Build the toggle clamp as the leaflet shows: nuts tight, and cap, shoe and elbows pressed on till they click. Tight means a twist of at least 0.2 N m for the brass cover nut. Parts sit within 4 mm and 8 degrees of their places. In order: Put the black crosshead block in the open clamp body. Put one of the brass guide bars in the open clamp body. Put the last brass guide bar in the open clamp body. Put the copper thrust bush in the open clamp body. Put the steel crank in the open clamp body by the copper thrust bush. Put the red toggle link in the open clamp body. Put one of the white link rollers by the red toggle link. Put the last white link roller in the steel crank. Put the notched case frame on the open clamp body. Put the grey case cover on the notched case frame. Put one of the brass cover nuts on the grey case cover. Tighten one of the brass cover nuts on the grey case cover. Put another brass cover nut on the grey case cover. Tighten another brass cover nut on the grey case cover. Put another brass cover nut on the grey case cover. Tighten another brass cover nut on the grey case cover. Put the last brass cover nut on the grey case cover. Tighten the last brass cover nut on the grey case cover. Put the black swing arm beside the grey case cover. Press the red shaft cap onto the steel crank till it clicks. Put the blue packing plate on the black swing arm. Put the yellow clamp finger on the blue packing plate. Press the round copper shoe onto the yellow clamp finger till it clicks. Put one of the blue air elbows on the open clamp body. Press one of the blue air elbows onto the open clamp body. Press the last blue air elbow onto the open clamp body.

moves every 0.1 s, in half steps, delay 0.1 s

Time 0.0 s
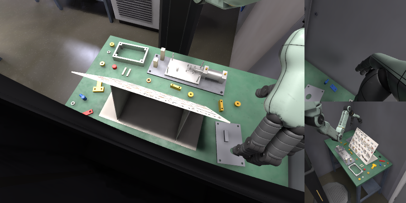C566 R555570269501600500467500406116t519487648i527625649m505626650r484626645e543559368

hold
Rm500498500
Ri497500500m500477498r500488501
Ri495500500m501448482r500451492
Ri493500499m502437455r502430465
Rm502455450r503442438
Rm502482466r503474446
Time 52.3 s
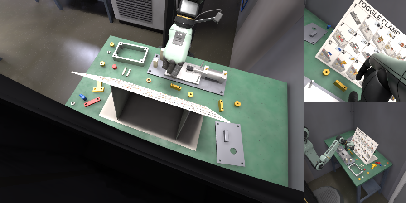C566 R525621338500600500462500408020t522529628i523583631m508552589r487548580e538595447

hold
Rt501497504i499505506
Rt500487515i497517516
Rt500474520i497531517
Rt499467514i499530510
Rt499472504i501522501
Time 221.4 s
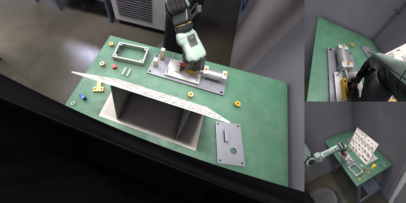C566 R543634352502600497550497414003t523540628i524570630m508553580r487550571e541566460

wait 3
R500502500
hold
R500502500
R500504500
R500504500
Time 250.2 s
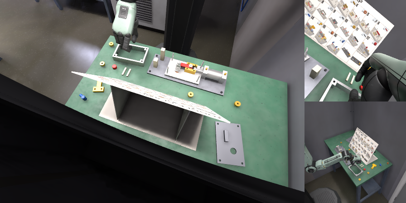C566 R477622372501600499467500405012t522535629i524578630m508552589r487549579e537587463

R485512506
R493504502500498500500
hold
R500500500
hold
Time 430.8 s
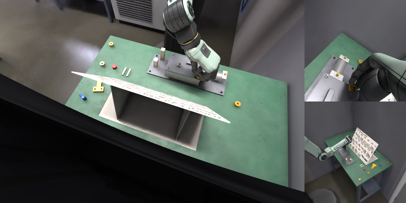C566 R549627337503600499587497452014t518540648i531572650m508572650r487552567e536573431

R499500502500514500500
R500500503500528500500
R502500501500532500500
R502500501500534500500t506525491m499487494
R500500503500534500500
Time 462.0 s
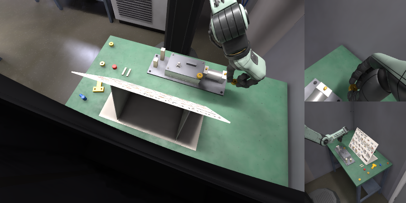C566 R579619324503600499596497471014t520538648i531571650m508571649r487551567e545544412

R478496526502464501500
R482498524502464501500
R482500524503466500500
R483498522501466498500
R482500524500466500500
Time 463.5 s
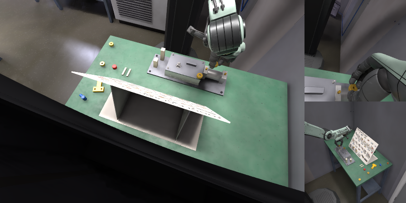C566 R563618344502600502573497568014t520538648i531571650m508571649r487551567e544534400

R486502522502466501500
R486502522499466502500
R486504519499466502500
R486506522502466501500
R488506519502468501500
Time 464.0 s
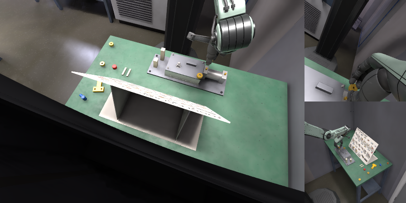C566 R559619349501600502549498587014t520538648i531571650m508571649r487551567e546535401

R492508514502472501500
R493506510502478501500
R496504505500486500500
hold
R499500502
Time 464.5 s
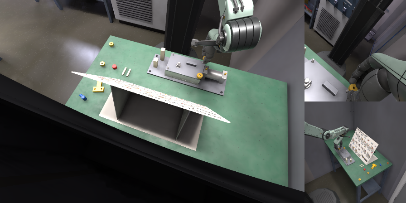C566 R557621353500600503525497597014t520538648i531571650m508571649r487551567e549535402

hold
R500500500
hold
hold
R500500500
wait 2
R500504500
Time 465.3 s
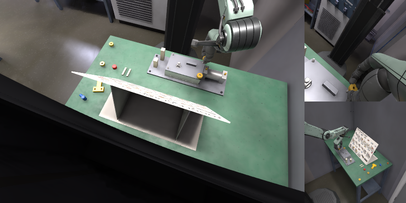C566 R557621353500600503524497597014t520538648i531571650m508571649r487551567e549535402

R499508502
R498508503500498500500
R497506500
R499504502
hold
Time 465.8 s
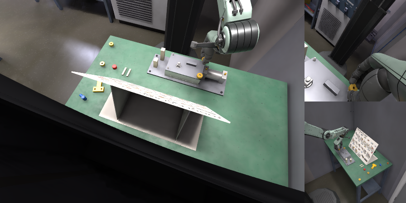C566 R556623354500600503523497597014t520538648i531571650m508571649r487551567e549535401

hold
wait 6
R498502499
R500504497
hold
R500504500
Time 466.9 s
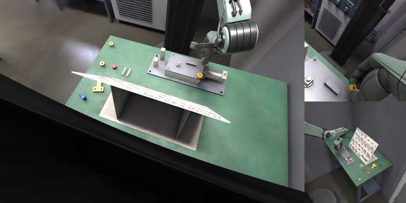C566 R556624354500600503523497597014t520538648i531571650m508571649r487551567e549534400

hold
hold
hold
R500502500
R500504500
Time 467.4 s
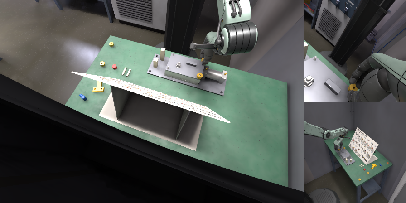C566 R556624354500600503523497597014t520538648i531571650m508571649r487551567e549534400

R500504500
R500504500
R500506500
R500504500
R500502500
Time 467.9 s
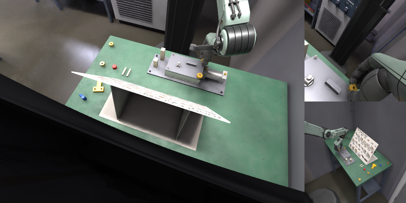C566 R556626354500600503523497597014t520538648i531571650m508571649r487551567e549533399

hold
hold
R500502500500516500500
R500502500500532500500
R500502500500536500500
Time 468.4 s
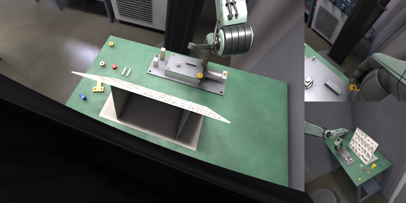C566 R556626354500600503528497596014t520539648i531571650m508571649r487551567e548533399

R500502500500536500500
R500502500500536500500
R500502500498536499500
R500502500498536499500
R498502499500536500500
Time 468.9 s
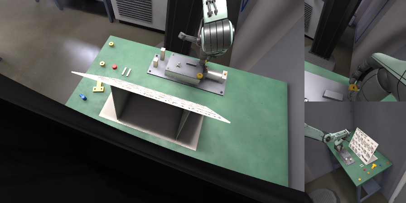C566 R556626354501600502561497579014t520539648i531571650m508571649r487551567e543539405

R500502500500536500500
R500502500498536499500
R500502500498536499500
R500502500500536500500
R498502499500536500500
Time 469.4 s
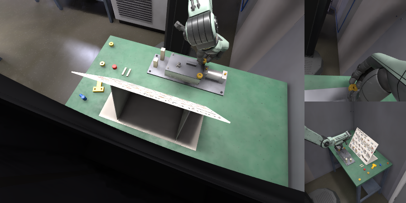C566 R556626355502600502582498557014t519538648i531571650m508571649r487551567e540546414

R497502500498536499500
R499502502498538499500
R500502500500538500500
R498502499500536500500
R497502500500536500500
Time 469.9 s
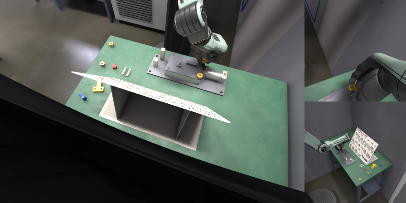C566 R556626355502600501598497522014t519539648i531571650m508571650r487551567e538552425

R499502502500536500500
R499502502498536499500
R499502502498536499500
R499502502500536500500
R499502502500536500500
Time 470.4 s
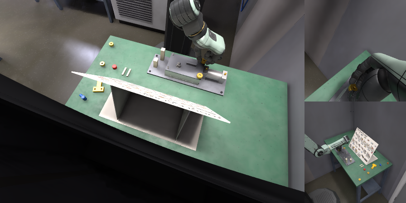C566 R556626355503600500599497487014t519539648i531571650m508571650r487551567e538557436

R499502502500536500500
R499502502500536500500
R499502502499536502500
R499502502499536502500
R499502502500534500500
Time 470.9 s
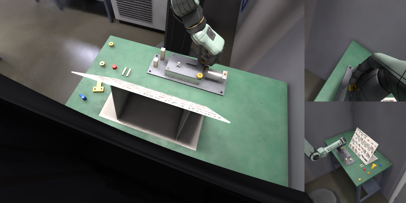C566 R556626356503600499589497454014t519539648i531571650m508571650r487551567e540561448

R499502502500534500500
R499502502500536500500
R499502502500536500500
R499502502499536502500
R499502502499536502500
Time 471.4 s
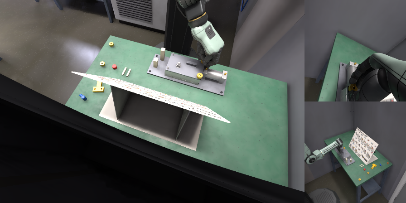C566 R557626356503600499568497427014t519539648i531571650m508571650r487551567e542563458

R499502502500536500500
R499502502500536500500
R499502502499534502500
R500502503499534502500t502517495i498490497
R500502503500536500500
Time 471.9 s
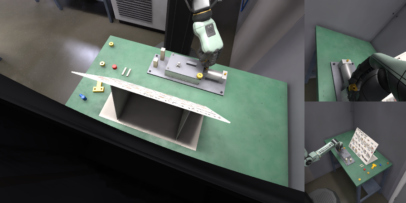C566 R557626356502600498543497410014t519539648i531571650m508571650r487551567e544564467

R499502502500536500500
R499502502500532500500
R499502502500520500500
hold
hold
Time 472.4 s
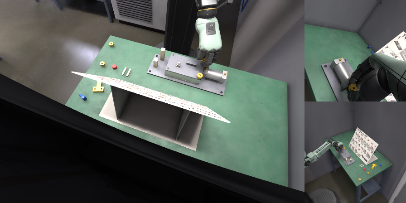C566 R557626356502600497515497401014t520539648i531572650m508571650r487551567e544564471

R499502502502516501500
R502502501502530501500
R500502503502534501500
R500502503500536500500
R500502503500536500500
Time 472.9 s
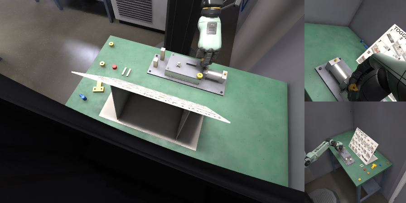C566 R558626356501600497496497400014t520539648i531572650m508572650r487551567e544564472

R500502503502534501500
R502502501502534501500
R502502501502536501500
R502502501500536500500
R502502501500536500500
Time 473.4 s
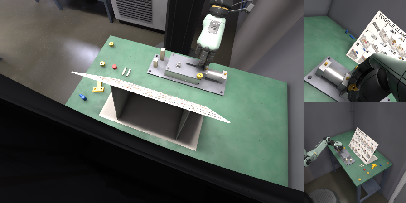C566 R558626355500600497459497409014t520539648i531572650m508572650r487551567e545564470

R500502500502534501500
R500502500502534501500
R502502501500536500500
R502502501500536500500
R500502500503534500500
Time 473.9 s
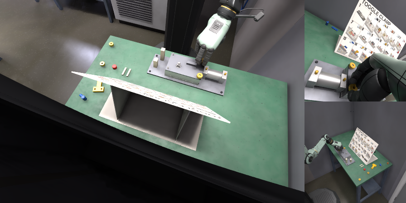C566 R558626355499600496433496426014t520539648i531572650m508572650r487551567e547564463

R500502500503534500500
R502502501502536501500
R502502501502536501500
R500502500501534498500
R500502500501534498500
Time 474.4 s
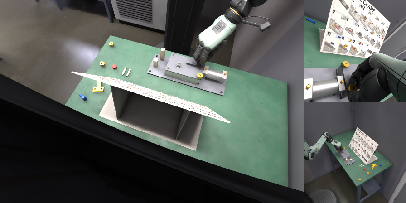C566 R558626355497600498412497453014t520539648i531572650m508571650r487551567e552562454

R500502500502536501500
R500502500502536501500
R500502500501534498500
R500502500501534498500
R500502500503536500500
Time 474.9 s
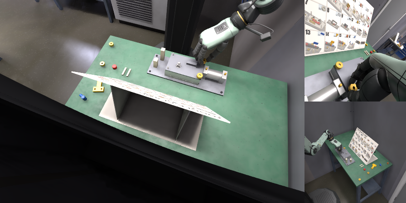C566 R558626354497600498401497488014t520539648i531572650m508571650r487551567e556559443

R500502500502536501500
R500502500500536500500
R500500500501534498500
R500502500501534498500
R500502500500536500500
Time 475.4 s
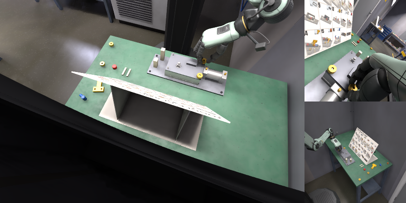C566 R558626354497600500403497522014t520539648i531572650m508571649r487551567e560554432

R500500500500536500500
R500502500501534498500
R500502500501534498500
R500502500501536498500
R500502500501536498500t502517495i498489496m500492497
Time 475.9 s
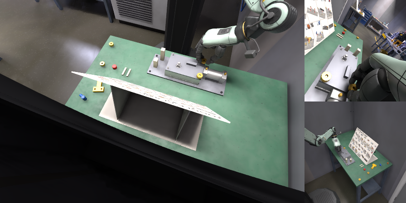C566 R558626353497600500416497554014t520539648i531572650m508571649r487551567e561549421

R500500500500534500500
R500500500500534500500
R500502500501536498500
R498502499501536498500
R498500499501532498500
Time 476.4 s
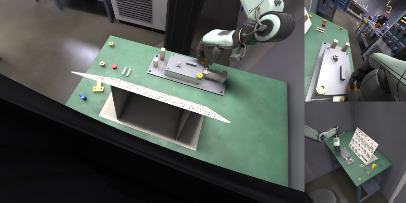C566 R557626353498600502439497579014t520538648i531571650m508571649r487551567e560542411

R500500500500520500500
hold
hold
Rt501513496i498492497m500494498
R500502500t500505499i499497499m500498499
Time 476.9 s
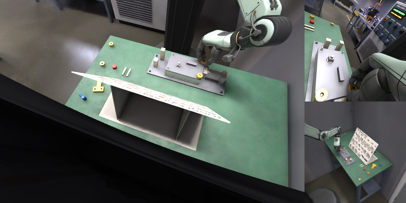C566 R557626353498600502450497586014t520538648i531571650m508571650r487551567e559539407

Rt500499500i500501500m500501500
hold
Rt500499500i500501500m500501500
Rm500501500
Rt500497500i500503500m500503500
Ri500503500m500504500
Rm500503500
Rt500500499i500502500m500502500r500499504
Rt500501500i499502500r500499506
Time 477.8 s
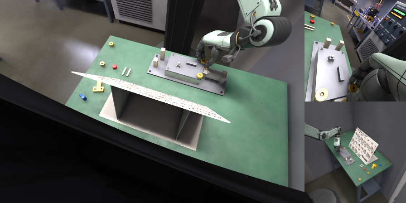C566 R557626353498600502449497586024t520534649i532576650m508576650r487551567e559539407

Ri499501500m500501500r500499506
Rr500499506
Rr500499506
Rr500499505
R500498500500498500500
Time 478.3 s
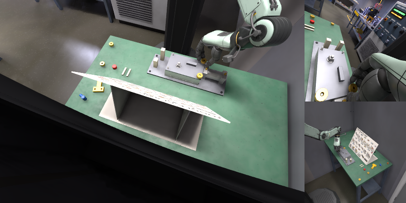C566 R557626353498600502449497586024t520535648i531578650m508578650r487549577e559539407

R500496500500484500500
R500494500500468500500
R502492501500464500500
R502492501500462500500
R500496500500462500500
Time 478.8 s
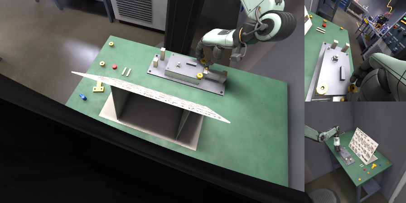C566 R557625353498600502434497575024t520535648i531578650m508578650r487549580e560543412

R500500500499464502500
R502502501499462502500
R500502503500462500500
R500500503500464500500
R500500500499464502500
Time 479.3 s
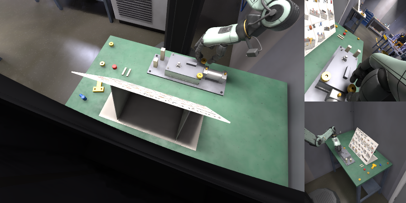C566 R558625354498600501411497546024t520535648i531578650m508578650r487549580e561550423

R500500500499462502500
R500502503500462500500
R499500502500464500500
R499500502500464500500
R502500501498462499500
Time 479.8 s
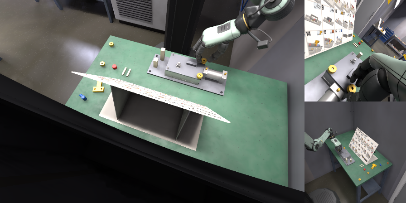C566 R558624354497600500401497511024t520535648i531578650m508578650r487549580e559556434

R500500500497462500500
R500500500499464502500
R499502502500464500500
R499502502498462499500
R499500502498462499500
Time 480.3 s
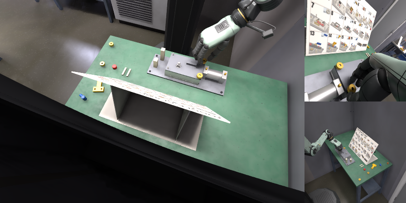C566 R558625354497600499403497475024t520535648i531578650m508578650r487549580e555560446

R499500502500464500500
R500500500500464500500
R500500500498462499500
R500500500498462499500
R499500502497464500500
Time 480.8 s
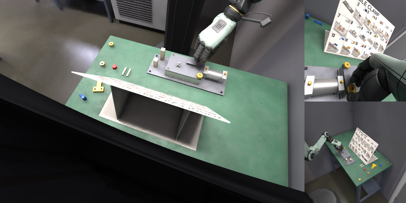C566 R558624355498600499419498442024t520535648i531578650m508578650r487549580e550563457

R499500502497464500500
R499500502500462500500
R500500500500462500500
R499500502498464499500
R497500500498464499500
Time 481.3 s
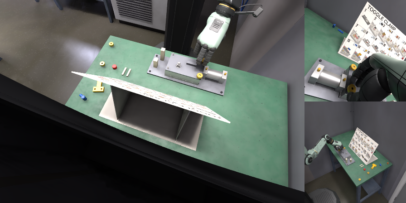C566 R558624355498600498442497419024t520535648i531578650m508578650r487549580e546564466

R499500502500464500500
R500500500500464500500
R498500499498462499500
R500500500498462499500
R499500502500464500500
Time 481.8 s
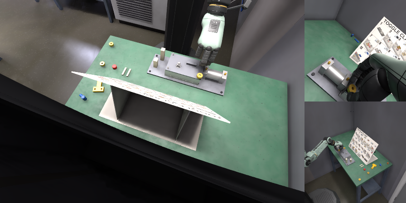C566 R558624355499600497474497403024t520535648i531578650m508578650r487549580e544564471

R499500502500464500500
R498500499500462500500
R498500499501462498500
R498500499501462498500
R500500500498462499500
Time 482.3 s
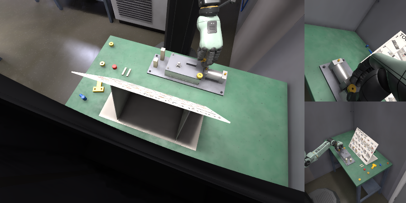C566 R557625356501600498514498401024t520535648i531578650m508578650r487549580e544564471

R499500502500464500500
R499500502500464500500
R498500499500462500500
R498502499500462500500
R498500499501464498500
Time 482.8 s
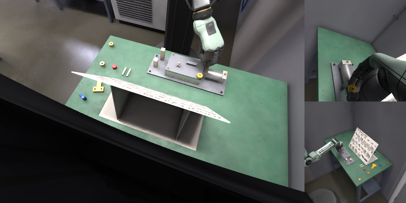C566 R557625356502600497549497413024t520535648i531578650m508578650r487549580e543564466

R498500499501464498500
R498500499502462501500
R500500500502462501500
R500500500500464500500
R498500499500464500500
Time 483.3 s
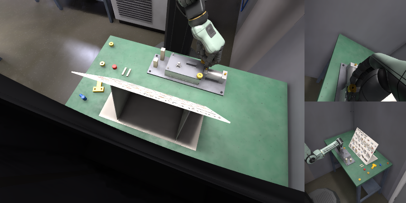C566 R557625356502600498577497436024t520535648i531578650m508578650r487549580e542563456

R498498499501462498500
R500498500503462500500
R498500499502464501500
R500500497500464500500
R501500498500462500500
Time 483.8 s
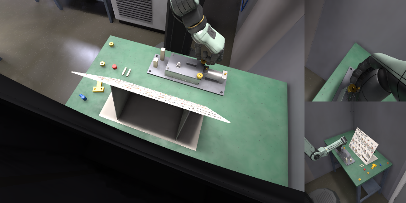C566 R556625356503600499595497467024t520535648i531578650m508578650r487549580e539560445

R500500500502462501500
R498500499503464500500
R498498499501464498500
R500498500500462500500
R503500500502466501500
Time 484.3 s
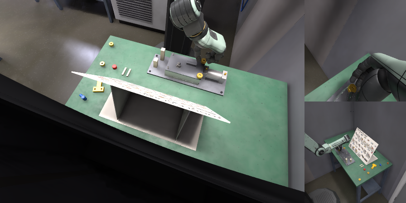C566 R556625355503600500600497503024t520535648i531578650m508578650r487549580e538556433

R501500498502480501500
hold
hold
R499498502500484500500
R500500500500466500500
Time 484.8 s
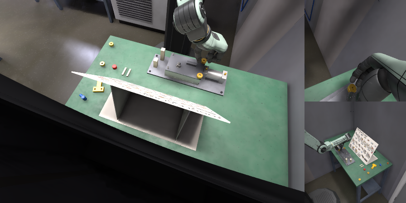C566 R556625355502600501598497520024t520535648i531578650m508578650r487549580e538553427

R501500498500462500500
R501500498500464500500
R501500498500462500500
R500498500502462501500
R500498500502464501500
